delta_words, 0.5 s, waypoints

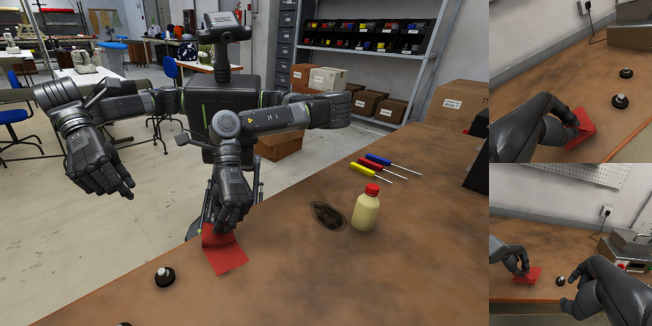R -229 288 405, 44 89 6, 32 -10 -94, 17, tips 15 24 125, 15 70 126, 6 44 74, -10 40 66, -22 40 59. L -52 392 404, -22 96 -16, -47 4 88, 0, tips 14 -38 125, 25 -48 125, 7 -50 127, -10 -42 58, -22 -41 53. Camera 451, 0 49 87, 100 -1 0

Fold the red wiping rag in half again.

R right 0t500500500i500500500m500500500r500500500l500500500 L right 20 down 20 near 33 tipaway 17 ccw 1 tipleft 10t501490497i498505498m499506497r500500499l501500499
